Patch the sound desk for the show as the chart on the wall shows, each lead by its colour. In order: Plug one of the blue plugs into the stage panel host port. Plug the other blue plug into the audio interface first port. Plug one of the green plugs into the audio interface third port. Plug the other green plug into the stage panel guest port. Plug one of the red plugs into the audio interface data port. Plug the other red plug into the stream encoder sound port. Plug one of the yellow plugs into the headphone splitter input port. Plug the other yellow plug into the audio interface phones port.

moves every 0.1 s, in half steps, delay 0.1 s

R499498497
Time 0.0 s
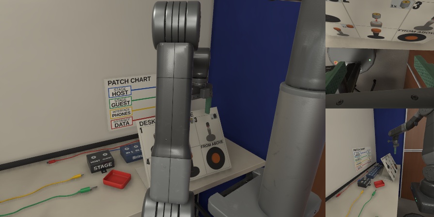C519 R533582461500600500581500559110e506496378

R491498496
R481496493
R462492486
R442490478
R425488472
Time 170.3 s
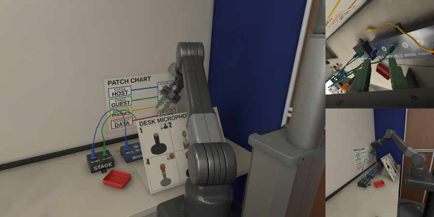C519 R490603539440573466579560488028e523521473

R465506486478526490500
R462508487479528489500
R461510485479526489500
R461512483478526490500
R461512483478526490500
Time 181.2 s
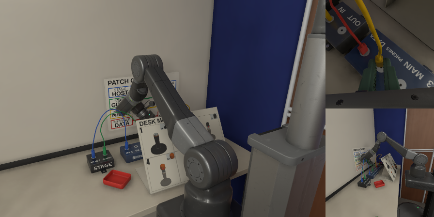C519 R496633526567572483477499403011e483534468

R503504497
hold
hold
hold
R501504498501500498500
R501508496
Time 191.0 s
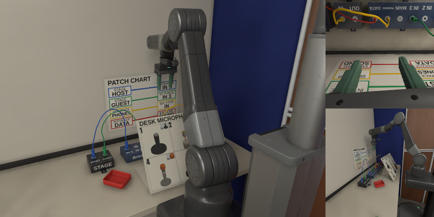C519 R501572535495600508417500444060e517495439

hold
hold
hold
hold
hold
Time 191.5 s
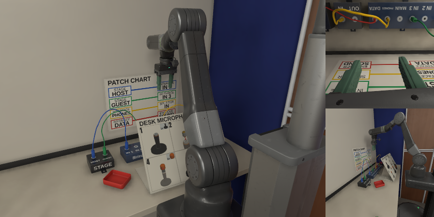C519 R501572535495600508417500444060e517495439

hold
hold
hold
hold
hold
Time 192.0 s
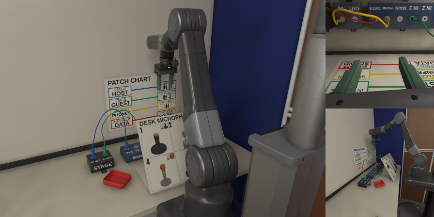C519 R501572535495600508417500444060e517495439

done
